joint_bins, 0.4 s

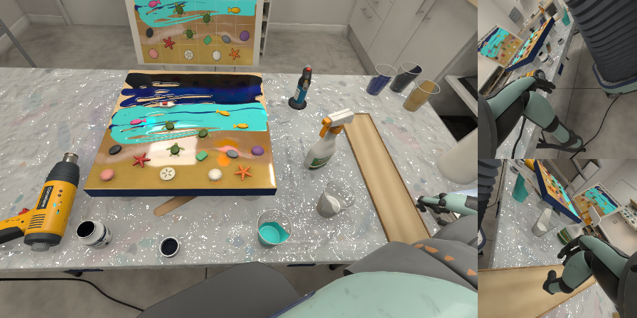R joints -34 19 70 114 131 -120 -26, 93 -525 122, 9 3 -100, 91 40 10, 17, tips 14 18 90, 14 60 92, 5 36 62. L joints -21 68 21 90 139 -99 -53, 269 518 101, -7 -3 -100, -41 91 0, 81, tips 13 16 100, 18 -95 101, 3 -95 102. Torso joints 256. Base. Head -25 50. Camera 115 -32 611, 49 -27 -83, -42 -91 5

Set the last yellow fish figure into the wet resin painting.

110 88 137 126 144 110 89 55 128 128 128 128 128 128 128 128 128 128 128 128 128 128 128 128 255 128 128 128 128 128 128 128 128 128 128 128 128 128 128 128
